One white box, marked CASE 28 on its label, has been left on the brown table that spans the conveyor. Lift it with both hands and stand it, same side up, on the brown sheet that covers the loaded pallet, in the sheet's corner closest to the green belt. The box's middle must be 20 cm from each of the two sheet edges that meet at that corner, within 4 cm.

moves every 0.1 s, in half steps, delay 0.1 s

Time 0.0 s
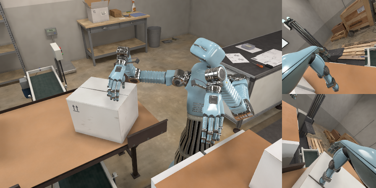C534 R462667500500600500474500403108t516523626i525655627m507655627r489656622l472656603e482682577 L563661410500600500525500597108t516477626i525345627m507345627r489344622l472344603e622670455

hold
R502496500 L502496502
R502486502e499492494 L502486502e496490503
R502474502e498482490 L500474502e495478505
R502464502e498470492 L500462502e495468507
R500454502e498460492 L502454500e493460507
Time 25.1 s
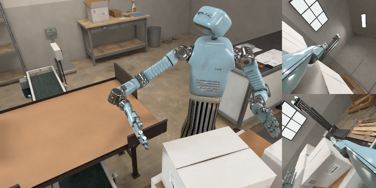C534 R506669435599508506503533406054t557641561i529705587m505718592r481706588l456675577e492669535 L621666432404504473475526593054t557360561i529296587m504282592r480294588l455323574e696699537

hold
Ri500499501
hold
hold
hold
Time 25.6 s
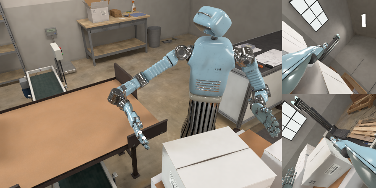C534 R506669435599508506503533406054t557641561i529704587m505718592r481706588l456675577e492669535 L621666432404504473475526593054t557360561i529296587m504282592r480294588l455323574e696699537

hold
hold
hold
hold
hold
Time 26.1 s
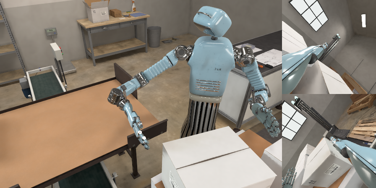C534 R506669435599508506503533406054t557641561i529704587m505718592r481706588l456675577e492669535 L621666432404504473475526593054t557360561i529296587m504282592r480294588l455323574e696699537

done
